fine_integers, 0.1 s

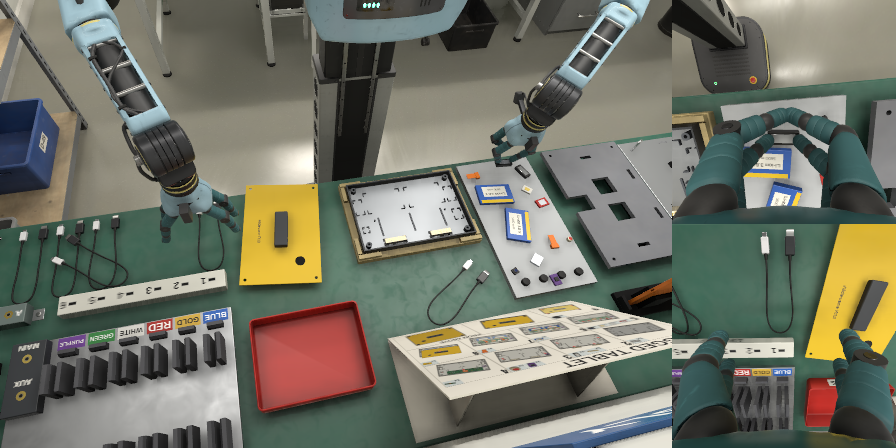R 358 -420 941, 0 0 -100, 0 100 0, 112, tips 19 -66 131, 19 66 131, -19 66 131, -19 -66 131. L 236 310 877, -21 2 -98, 9 100 0, 0, tips 19 7 126, 19 -2 124, -19 -19 131, -19 18 131. Base. Camera 801 -273 1631, -49 14 -86, 20 98 5
35779,-42047,94095,2,-31395,13,11170,1857,-6590,13114,1857,6571,13121,-1857,6572,13120,-1857,-6577,13118,23577,30971,87668,-1312,-29282,-117,0,1858,701,12587,1857,-244,12423,-1857,-1903,13093,-1857,1816,13090,0,0,0

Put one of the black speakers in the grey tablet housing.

35766,-42051,94096,2,-31395,8,11170,1857,-6583,13117,1857,6567,13123,-1857,6567,13123,-1857,-6567,13123,23851,29452,89539,-2205,-29221,-212,47,1858,-1080,11507,1857,2243,10536,-1857,2588,9892,-1857,-2581,9888,6,4,0
